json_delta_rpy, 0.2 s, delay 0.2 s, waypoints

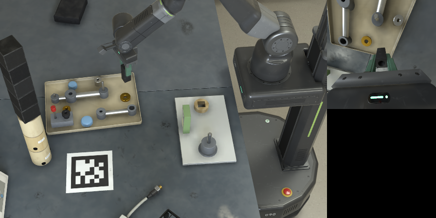R 600 -56 853, 0 0 -100, 42 -91 0, 28. Base. Camera 616 1306 2353, -7 -61 -79, -99 10 1

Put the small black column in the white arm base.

{"arm": {"position": {"x": -85.5, "y": 48.8, "z": 20.0}, "rotation": {"roll": 0.4, "pitch": -0.1, "yaw": -10.2}, "grip": 0.00}, "base": {"forward": 0.1, "left": -0.2, "turn_left": 0.0}}
